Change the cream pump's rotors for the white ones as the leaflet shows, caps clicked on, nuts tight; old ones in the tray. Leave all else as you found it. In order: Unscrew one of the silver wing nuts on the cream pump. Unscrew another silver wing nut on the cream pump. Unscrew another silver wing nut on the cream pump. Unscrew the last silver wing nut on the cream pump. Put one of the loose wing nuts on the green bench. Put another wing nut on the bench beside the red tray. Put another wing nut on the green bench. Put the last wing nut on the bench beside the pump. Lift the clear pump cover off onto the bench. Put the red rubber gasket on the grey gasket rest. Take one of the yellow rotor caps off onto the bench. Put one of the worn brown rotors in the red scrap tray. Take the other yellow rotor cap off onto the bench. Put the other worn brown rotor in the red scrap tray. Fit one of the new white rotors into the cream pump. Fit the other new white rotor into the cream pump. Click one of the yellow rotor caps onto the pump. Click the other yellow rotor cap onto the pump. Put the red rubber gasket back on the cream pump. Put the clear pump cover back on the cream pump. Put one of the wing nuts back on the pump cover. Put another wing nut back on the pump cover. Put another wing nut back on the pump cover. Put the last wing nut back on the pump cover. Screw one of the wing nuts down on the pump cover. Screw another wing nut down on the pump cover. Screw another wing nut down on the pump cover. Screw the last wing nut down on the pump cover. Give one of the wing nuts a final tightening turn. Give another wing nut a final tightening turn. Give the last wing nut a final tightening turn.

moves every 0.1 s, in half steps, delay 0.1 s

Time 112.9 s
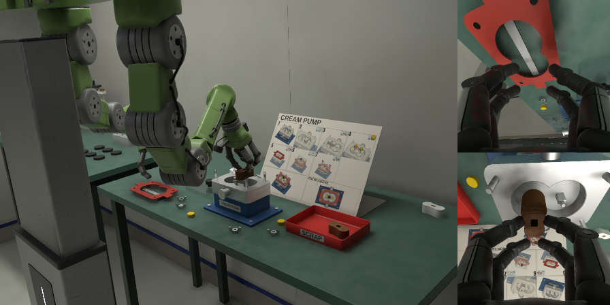C516 R508610593527593526432500573023t518482647i518520647m482513645r482487645e466580508 L421631650515593465593499537039t518528647i518472646m482472647r482528646e398564596

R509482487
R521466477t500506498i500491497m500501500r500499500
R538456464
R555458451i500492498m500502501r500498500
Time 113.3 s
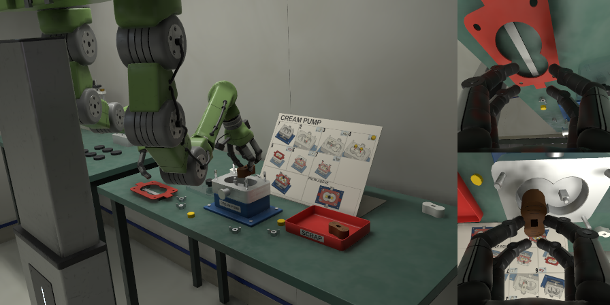C516 R510607591527593526432499573023t518482647i518520647m482512644r482488644e467579508 L421631650515593465593499537039t518528647i518472646m482472647r482528646e398564596

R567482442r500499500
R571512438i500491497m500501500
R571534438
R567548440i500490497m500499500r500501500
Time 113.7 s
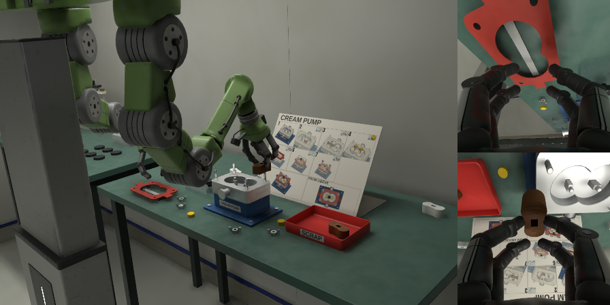C516 R523603580527593526432499573023t518482647i518521647m482513645r482487644e469579504 L421631650515593465593499537039t518528647i518472646m482472647r482528646e398564596

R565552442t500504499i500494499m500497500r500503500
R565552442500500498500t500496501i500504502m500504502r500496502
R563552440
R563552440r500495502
